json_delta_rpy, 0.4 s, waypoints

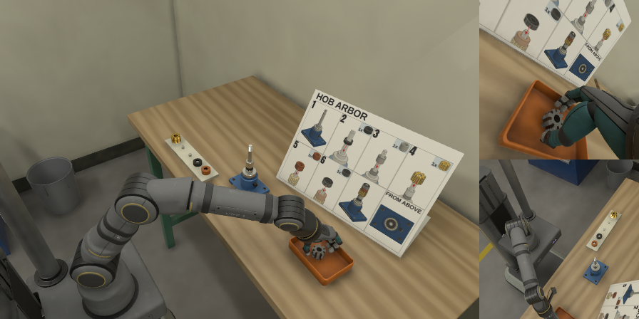R 537 -286 25, 0 0 -100, 94 -33 0, 48, tips 13 9 104, 20 70 106, 5 70 106. Base. Camera 60 -607 781, 44 62 -65, 82 -57 1

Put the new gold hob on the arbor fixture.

{"arm": {"position": {"x": -5.4, "y": 13.9, "z": 63.5}, "rotation": {"roll": 0.0, "pitch": -0.1, "yaw": 3.3}, "thumb": {"thumb_x": 0.2, "thumb_y": 0.1, "thumb_z": 0.0}, "index": {"index_x": 0.0, "index_y": 0.2, "index_z": 0.0}, "middle": {"middle_x": 0.0, "middle_y": 0.2, "middle_z": 0.0}}}
